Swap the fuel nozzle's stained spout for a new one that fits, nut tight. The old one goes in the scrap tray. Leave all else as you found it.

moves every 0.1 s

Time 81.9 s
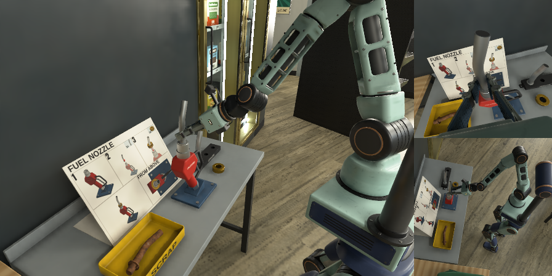C528 R480606451428558537545499589019e588499427

hold
hold
hold
R500500500500500500529
hold
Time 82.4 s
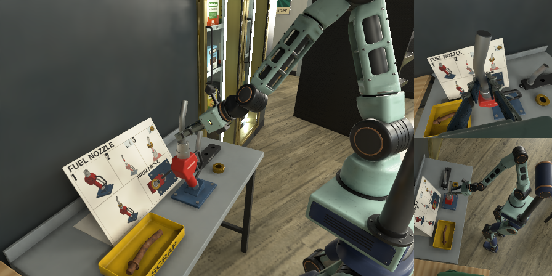C528 R480606451428558537545499589026e588499427

hold
hold
hold
hold
R501499499
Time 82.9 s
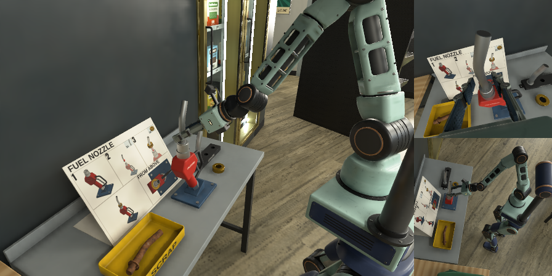C528 R480606451428558537545499589049e588499427

R506496497
R513492495500500499503
R520491495499501498500
R526494499499502497511
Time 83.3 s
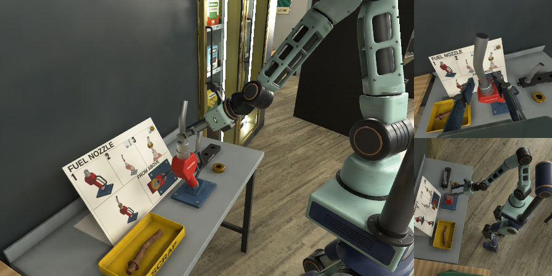C528 R485603449429559537545499589052e593495420

R530505509498503495500
R532518520496504493514
R536528529494504491500
R539533533493503490513
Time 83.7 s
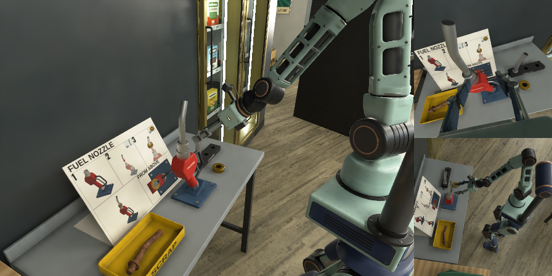C528 R499610457436568537550499587071e598494417

R537538535494502493500
R531542538495500497506
R522543539498499503500
R518545540501499508500
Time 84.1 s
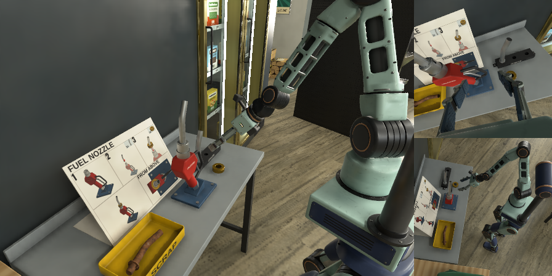C528 R513628473440573532550503587083e602503442

R513545539505501511500
R509544539509504511503
R506546538509505507500
R504546537507504504500
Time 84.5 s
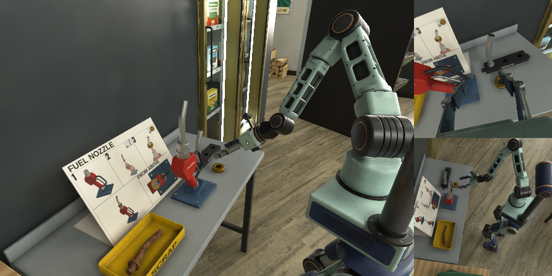C528 R518648490432561541553502585086e610531474

R503540532
R503534527501502500500e500535517
R502525520e498523510
R501515513e500515506
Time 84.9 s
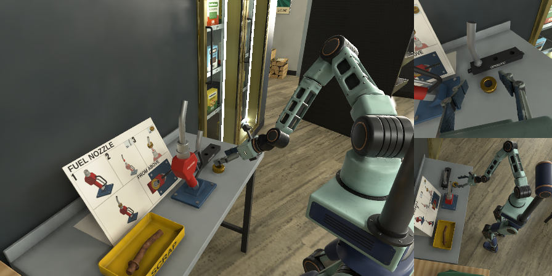C528 R519663502432559544555500584086e611547483

R501507507e501507503
R500502502500500500500e500502501
Re499500500
hold
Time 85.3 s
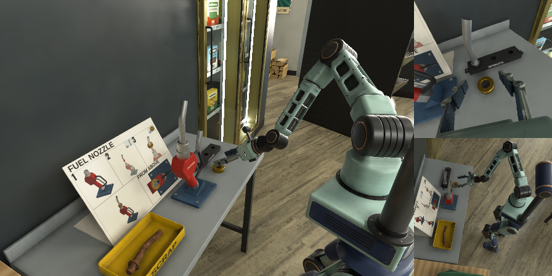C528 R519665504432558544555500584086e612549484

R500501500500500500503
R498506501500500500503
R497513502500500500494
R495519503
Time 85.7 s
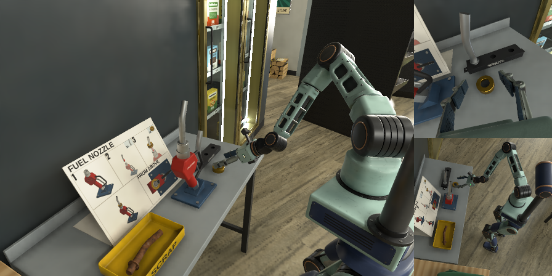C528 R518669504432559544555500584082e611552485

R495521503500500500492
R495519502
R497514502
R498508502
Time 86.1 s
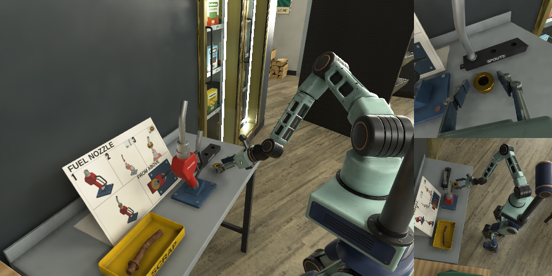C528 R516676505432558544555500584079e609561487

hold
hold
R500500500500500500461
hold
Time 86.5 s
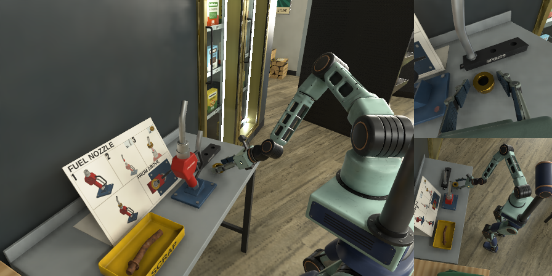C528 R516677505432558544554500584072e609561487

hold
hold
hold
hold
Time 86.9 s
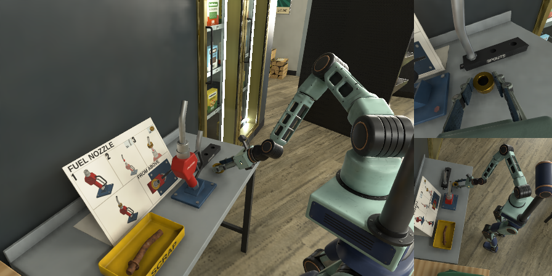C528 R516677505432558544554500584054e609561487

hold
hold
R500491500e497490497
R500480499
R497467496500499500500
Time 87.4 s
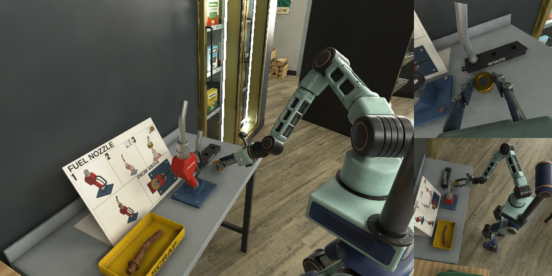C528 R516671505432559544555500584054e609557486

R494457493500498501500
R492446488499496501500
R490438486498495502500e508445472
R488434484498495502500
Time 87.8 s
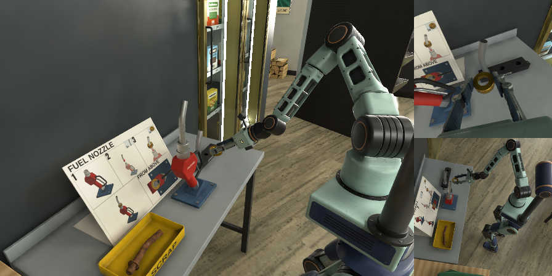C528 R512646500429558539550503587054e611536477

R488435484498495502500
R488435484498495502500
R488434484498494503500
R487436483497493503500e529475470
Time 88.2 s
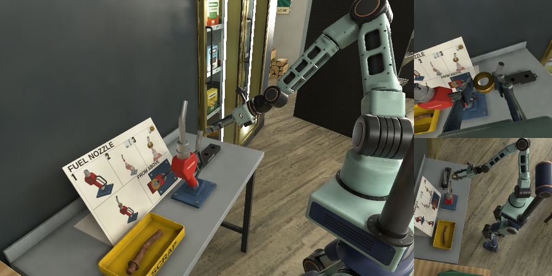C528 R507618493425558531543507590054e618515460

R486436483497492504500e532484475
R485437481496492505500e531491480
R483437479496491505500
R482437478495490505500
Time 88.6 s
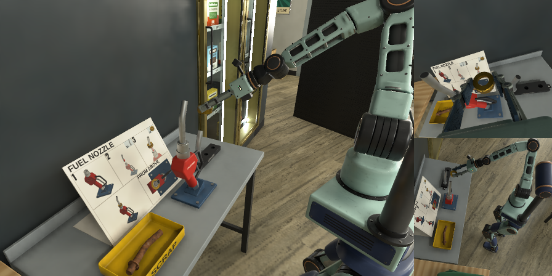C528 R500591483419556518531515594054e629508449

R482438477494489506500
R480444472494489507500
R479456469495491506500
R479475466497494504500
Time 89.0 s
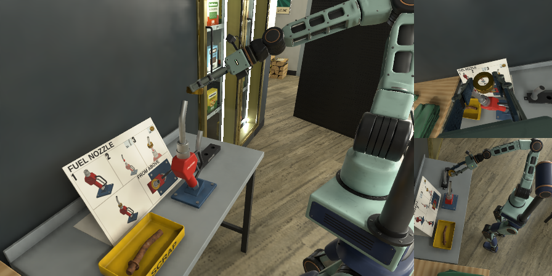C528 R492569470414551502516524596054e634509447

R480491466
R485501473
R490503482500499501500
R496501491
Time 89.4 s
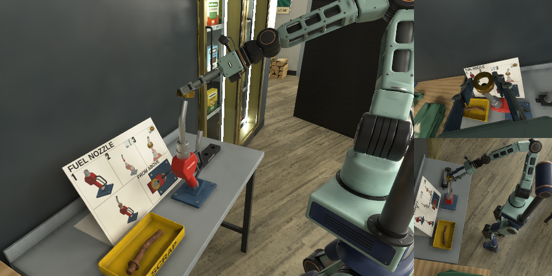C528 R486570459413550500514524596054e629506445

R499500498
hold
hold
R500506499499501500500
R500513498
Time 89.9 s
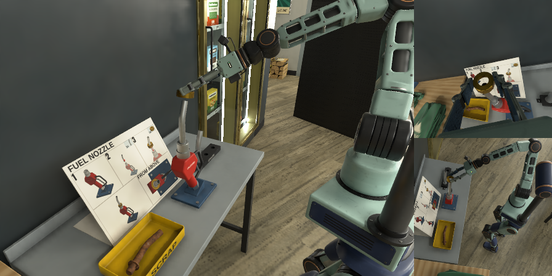C528 R486571459413550500514525596054e628506446

R498518495500501500500
R497520493500502500500
R496521491499504499500
R496522491499505498500
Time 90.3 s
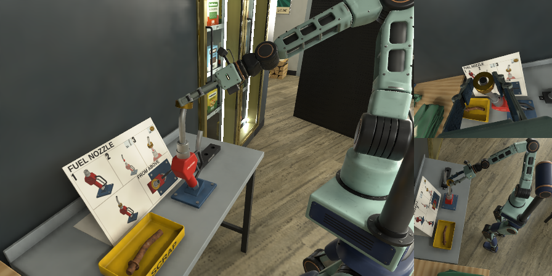C528 R484579457413550502517526595054e624506447

R496522491500506498500
R496523491501507497500e475489486
R496522491506507494500e467483471
R496522492511507492500e459478454
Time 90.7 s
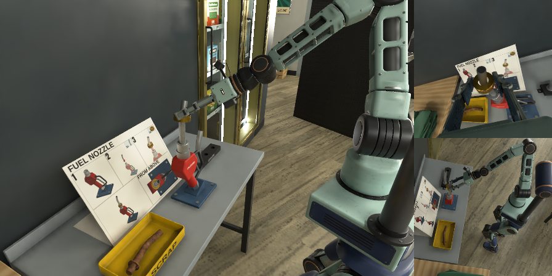C528 R482589453417554512528522594054e613501441

R497520494513507492500e460481452
R498518497512506493500
R500518499509506495500
R500521500505507497500
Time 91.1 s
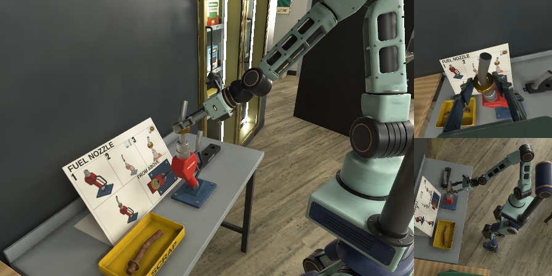C528 R481598451424558529538503593054e598496426

R501523500502507498500
R501521500501506499500
R501513500500504500500
hold
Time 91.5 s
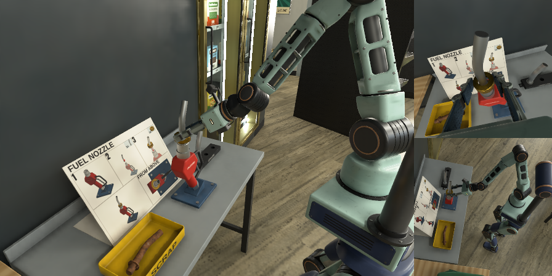C528 R481606451428558537546500589054e590500431

hold
hold
R500500500
hold
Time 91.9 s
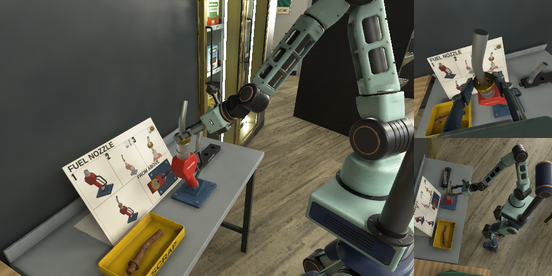C528 R481607451428559537546501589054e590500431

R500501499
R500502499
R500502499
R500502499
